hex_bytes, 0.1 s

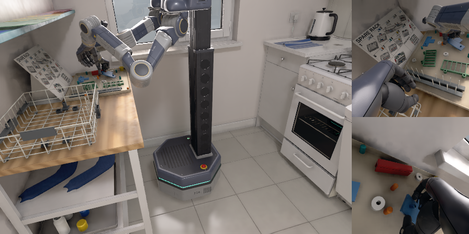R -552 474 1499, 0 100 0, 12 0 99, 22, tips 17 21 107, 17 72 107, 6 45 63, -10 41 56, -22 41 52. L -438 288 1104, 11 96 27, 88 4 -47, 11, tips 15 -34 124, 21 -60 125, 4 -60 125, -12 -61 122, -27 -63 109. Base. Camera 1328, -3 50 87, 100 6 0

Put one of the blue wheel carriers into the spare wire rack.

7C5803794800800800EDC8008008008008008008008008008008008008008008008507EE82E7FB8A27C8DA1800800800800800800800800800800800800800800800800800800
